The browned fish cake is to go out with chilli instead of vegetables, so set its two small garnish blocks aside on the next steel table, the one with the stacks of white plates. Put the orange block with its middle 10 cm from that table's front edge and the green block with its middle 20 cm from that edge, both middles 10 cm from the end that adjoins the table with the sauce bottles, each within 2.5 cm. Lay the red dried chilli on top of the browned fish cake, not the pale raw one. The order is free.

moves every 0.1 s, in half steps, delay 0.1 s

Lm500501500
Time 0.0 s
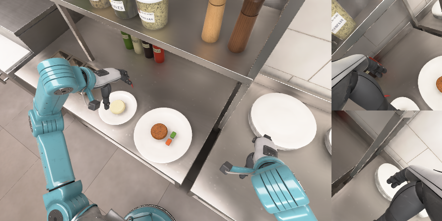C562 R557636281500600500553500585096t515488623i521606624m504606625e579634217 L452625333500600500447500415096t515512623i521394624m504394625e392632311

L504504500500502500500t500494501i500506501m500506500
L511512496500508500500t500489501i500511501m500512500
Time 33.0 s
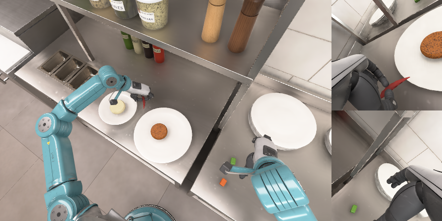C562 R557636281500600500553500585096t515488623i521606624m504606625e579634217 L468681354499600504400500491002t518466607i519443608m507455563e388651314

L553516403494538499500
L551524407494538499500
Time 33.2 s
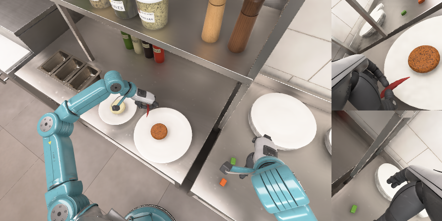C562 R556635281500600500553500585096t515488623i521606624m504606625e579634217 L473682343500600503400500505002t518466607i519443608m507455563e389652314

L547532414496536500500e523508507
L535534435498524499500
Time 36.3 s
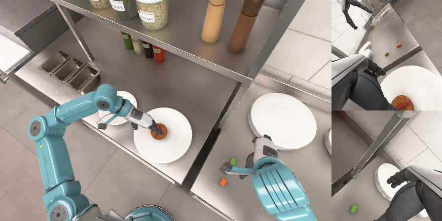C562 R556636281500600500553500585096t515488623i521606624m504606625e579634217 L474666315514599496404514526069t516511623i516398625m507457574e381649310

L500500500
hold
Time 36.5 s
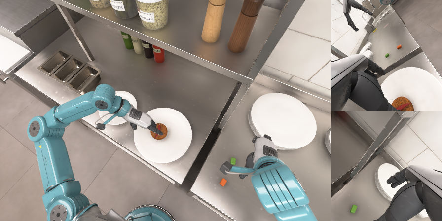C562 R556636281500600500553500585096t515488623i521606624m504606625e579634217 L474665314514599496404514526071t515512623i515395624m507457574e381649310

hold
hold
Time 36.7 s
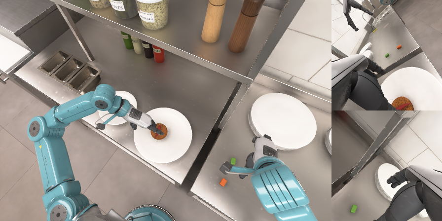C562 R556636281500600500553500585096t515488623i521606624m504606625e579634217 L474665314514599496404514526071t515512623i515395624m507457574e381649310

hold
hold
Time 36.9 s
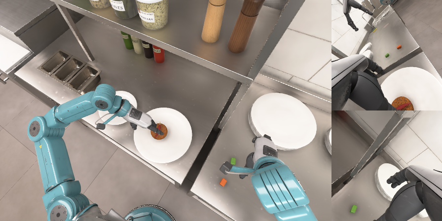C562 R556636281500600500553500585096t515488623i521606624m504606625e579634217 L474665314514599496404514526071t515512623i515394624m507457574e381649310

hold
hold
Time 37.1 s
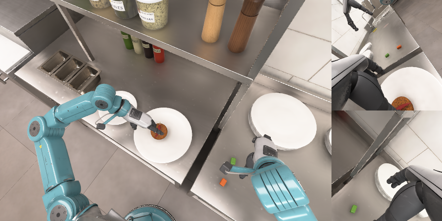C562 R556636281500600500553500585096t515488623i521606624m504606625e579634217 L474665314514599496404514526071t515512623i515394624m507457574e381649310

hold
hold
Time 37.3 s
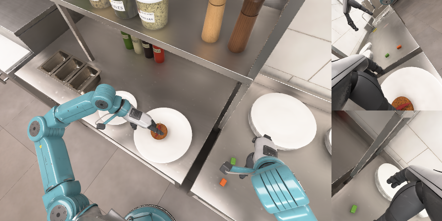C562 R556636281500600500553500585096t515488623i521606624m504606625e579634217 L474665314514599496404514526071t515512623i515394624m507457574e381649310

done
